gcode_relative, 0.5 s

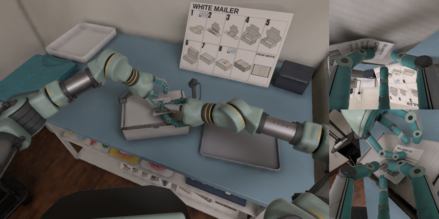R 496 -128 984, 50 77 -39, 27 -57 -77, 22, tips 0 -18 146, 15 9 147, -19 9 147. L 588 -107 960, 22 -53 -82, 65 70 -29, 33, tips 0 23 147, 24 -14 147, -20 -12 146. Base. Camera 41 -126 1511, 65 1 -76, -6 -100 -6

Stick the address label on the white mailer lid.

T1 G91 G1 X31.8 Y-34.2 Z-5.1 A-21.0 B1.2 C10.5 S20.3
T1 M100 (middle) 1.4 -0.1 -0.2
T2 G91 G1 X0.4 Y0.3 Z-0.2 A0.0 B0.0 C0.0 S39.4
T2 M100 (thumb) 0.0 1.2 -0.5
T2 M100 (index) -2.8 2.6 0.1
